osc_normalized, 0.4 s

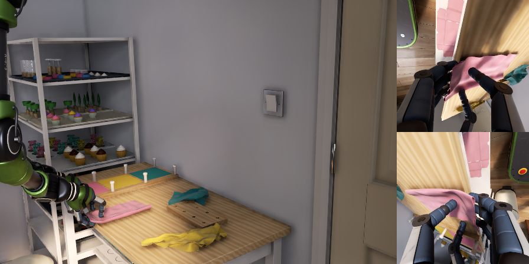R 341 -54 805, 47 22 -86, -88 18 -43, 20, tips 0 -20 145, 12 17 146, -12 18 146. L 343 22 805, 46 -24 -86, 89 16 43, 19, tips 0 19 146, 12 -17 147, -12 -18 147. Base. Camera -134 -1303 1383, 59 78 -21, 80 -60 -3

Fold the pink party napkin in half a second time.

[0.000, 0.000, 0.000, 0.000, 0.000, 0.000, 0.86, 0.000, 0.022, 0.000, 0.000, -0.026, 0.000, 0.000, -0.021, 0.000, 0.000, 0.000, 0.000, 0.000, 0.000, 0.000, 0.92, 0.000, -0.035, 0.000, 0.000, 0.037, 0.000, 0.000, 0.032, 0.001, 0.000, 0.000, 0.000]
